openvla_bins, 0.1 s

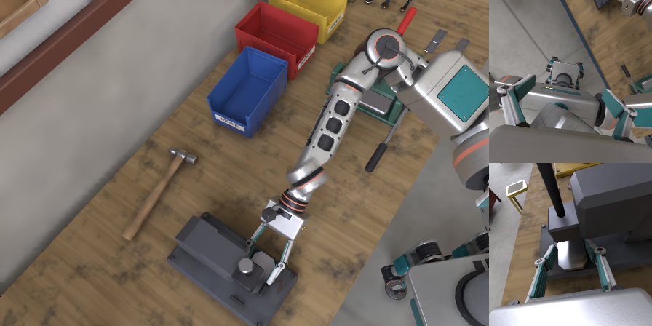R 37 258 989, -41 87 28, -80 -49 34, 67. L 403 135 617, 8 47 88, -15 -87 47, 144. Camera 1062, -8 -47 -88

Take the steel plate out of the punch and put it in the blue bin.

128 128 128 128 128 128 88 128 128 128 128 128 128 255
